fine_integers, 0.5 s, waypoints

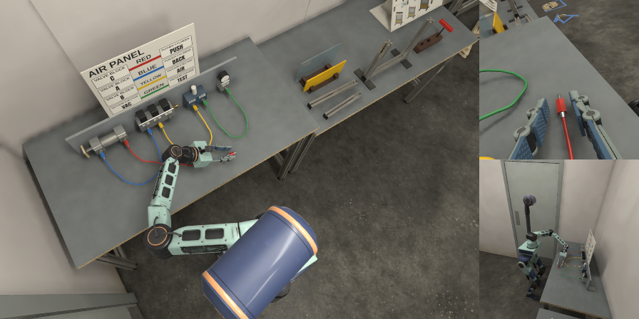R 440 -77 32, -15 -80 -58, -98 17 1, 36. Base. Camera -42 223 1376, 30 -23 -93, -52 -85 4
43999,-7657,3214,14790,-17575,7569,3594,0,0,0

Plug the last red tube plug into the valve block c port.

43871,-8184,1935,14802,-17637,7525,1649,4,1,-1
